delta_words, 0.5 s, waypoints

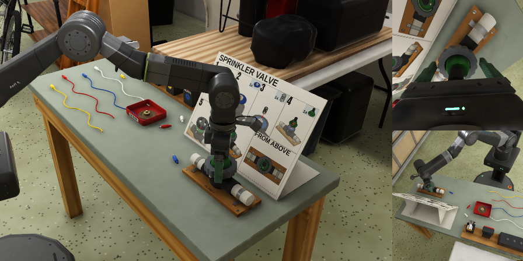R 68 690 879, 0 100 1, -14 1 -99, 106. Camera 770, 0 55 84, 100 0 0

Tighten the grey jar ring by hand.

R right 0 ccw 61 tipright 1
